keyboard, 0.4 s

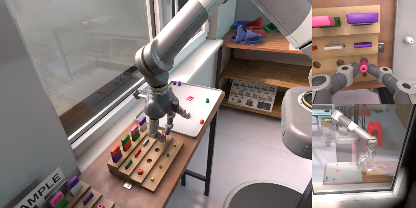R -12 488 539, 3 100 5, 59 -6 81, 13, tips 0 -20 176, 30 118 163, 0 16 178, -30 115 165. Camera 552, -5 56 83, 100 8 0

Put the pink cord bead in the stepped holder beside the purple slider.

> a1 f2 w1 x13
